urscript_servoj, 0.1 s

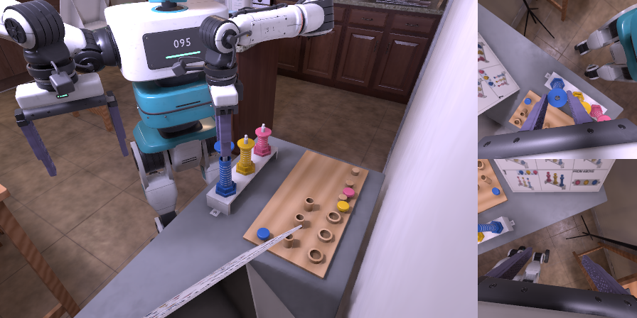R joints -27 127 40 111 -57 85 -139, 393 -299 247, 0 0 -100, 0 -100 0, 128. L joints 107 12 -92 92 107 -91 -26, 416 -6 200, 0 0 -100, -96 27 0, 48. Torso joints 380. Base. Camera 960 -245 626, -69 36 -62, 46 89 0
servoj([-0.4740, 2.2187, 0.6974, 1.9344, -0.9988, 1.4779, -2.4345]) # right
rq_move(0) # right
servoj([1.8750, 0.2107, -1.6008, 1.6050, 1.8660, -1.5926, -0.4478]) # left
rq_move(159) # left
set_torso([0.380])
set_base([0.000, 0.000, 0.0000])

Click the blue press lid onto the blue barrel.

servoj([1.8428, 0.2142, -1.6189, 1.6240, 1.8336, -1.5647, -0.4375]) # left
rq_move(179) # left
set_base([0.000, 0.000, 0.0003])
